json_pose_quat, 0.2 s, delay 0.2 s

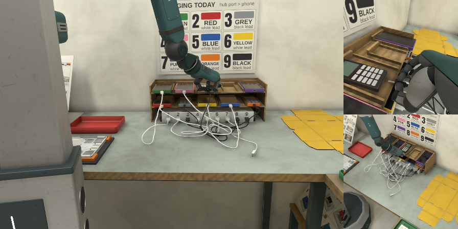R 326 -558 945, 53 -11 -84, -25 -97 -3, 0, tips 17 36 106, 20 55 109, 6 45 63. Base. Camera -712 -262 1178, 95 -14 -29, -15 -99 -3
{"arm": {"position": [0.326, -0.558, 0.945], "rotation": [0.019, 0.951, -0.126, 0.281], "gripper": 0.000, "thumb": [0.017, 0.036, 0.106], "index": [0.020, 0.055, 0.109], "middle": [0.006, 0.045, 0.063]}, "base": [0.000, 0.000, 0.000]}

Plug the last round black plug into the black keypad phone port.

{"arm": {"position": [0.333, -0.558, 0.943], "rotation": [0.015, 0.953, -0.120, 0.279], "thumb": [0.019, 0.046, 0.101], "index": [0.021, 0.046, 0.103], "middle": [0.007, 0.045, 0.062]}}
